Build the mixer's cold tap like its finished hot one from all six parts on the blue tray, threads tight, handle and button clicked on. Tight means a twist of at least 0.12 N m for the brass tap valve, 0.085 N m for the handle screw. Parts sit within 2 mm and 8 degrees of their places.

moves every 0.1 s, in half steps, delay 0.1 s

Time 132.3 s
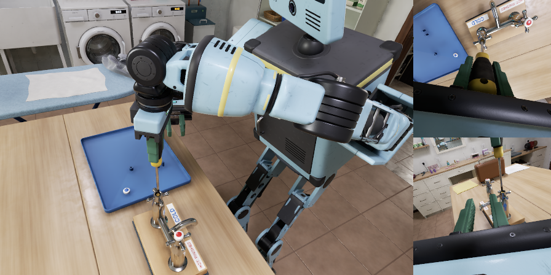C540 R488621391515508402401500485026e479617523 L480606352499600500507500400032e556559339

L499498502500392500500
L499500502500390500500
L500500500498390499500
L501500498498390499500
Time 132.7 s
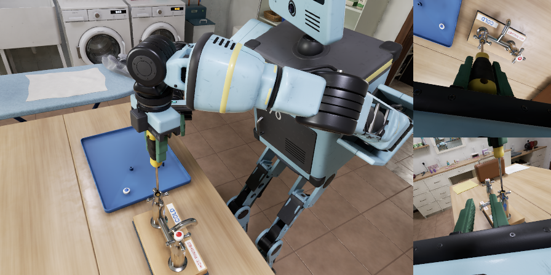C540 R488621391515508402401500485026e479617523 L480605353500600500577500437032e556557341

L500500500500392500500
L501500498500390500500e504482514
L503500499500398500500
L502498501500434500500
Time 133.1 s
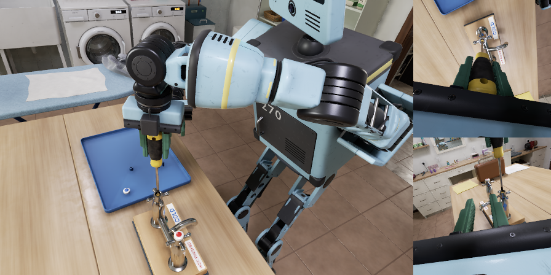C540 R488621391515508402401500485026e479617523 L480605352500600499599500512032e557554343

L500502500500476500500
L500500500
L500500500500500500500
hold
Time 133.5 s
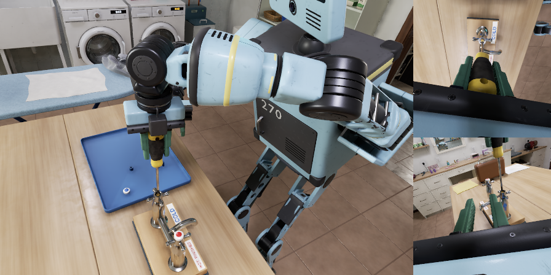C540 R488621391515508402401500485026e479617523 L480606353500600499595500531032e557553344

hold
L500502500
L499504502
L499506502
L500508500
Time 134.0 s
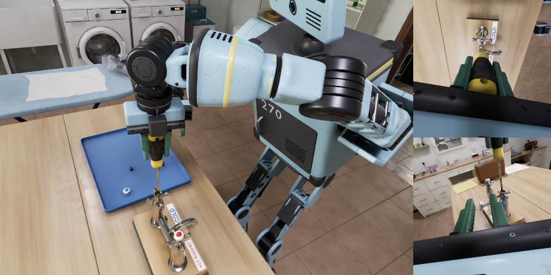C540 R488621391515508402401500485026e479617523 L480606353500600499595500531032e556554344

L500508500
L500506500
L500506500
L500508500
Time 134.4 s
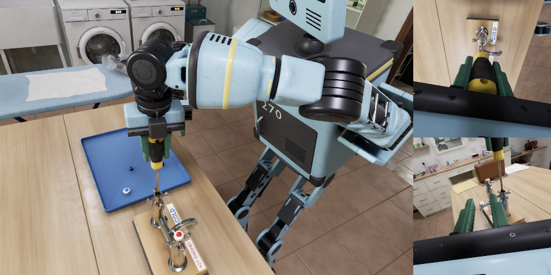C540 R488621391515508402401500485026e479617523 L480607353500600499595500531032e556554343

hold
hold
L499508502500544500500
L499508502500590500500
